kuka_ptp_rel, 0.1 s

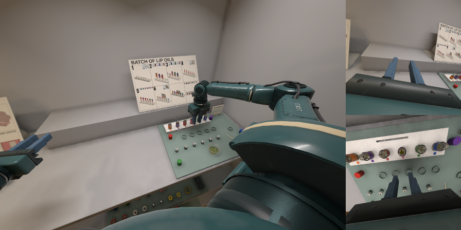R joints 79 79 -90 94 87 -80 27, 418 -474 94, 0 -1 -100, -20 -98 1, 27. L joints -61 135 33 118 -36 -43 -36, 562 141 244, 86 -50 -14, -50 -86 0, 32. Torso joints 415. Base. Head -37 38. Camera 98 -53 536, 63 -48 -61, -61 -79 0

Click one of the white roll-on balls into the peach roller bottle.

R: PTP_REL {A1 2.46, A2 -0.70, A3 -3.75, A4 3.60, A5 -0.39, A6 0.88, A7 4.99}
L: PTP_REL {A1 -0.17, A2 0.00, A3 0.02, A4 -0.06, A5 -0.14, A6 -0.07, A7 0.04}
SET_torso({t1 0.9})
